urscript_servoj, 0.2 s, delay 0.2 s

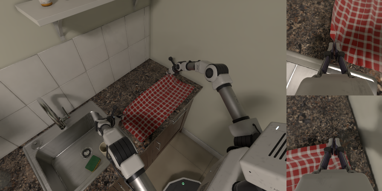R joints 116 32 58 -7 -15 -16, 768 -591 982, 63 -18 -76, -23 -97 4, 4. L joints 108 -11 56 68 -50 70, 741 -22 957, 19 -72 -67, -97 -26 -1, 4. Torso joints 675. Camera 232 248 1835, 46 -45 -76, -72 -69 -3
servoj([2.0304, 0.5588, 1.0054, -0.1199, -0.2667, -0.2765]) # right
rq_move(246) # right
servoj([1.8900, -0.1961, 0.9707, 1.1786, -0.8749, 1.2289]) # left
rq_move(244) # left
set_torso([0.675])

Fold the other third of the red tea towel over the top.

servoj([2.2661, 0.6054, 1.2685, -0.8988, -0.3641, 0.4112]) # right
rq_move(241) # right
servoj([2.0554, -0.2069, 1.2607, 1.3683, -0.8833, 0.8868]) # left
rq_move(236) # left
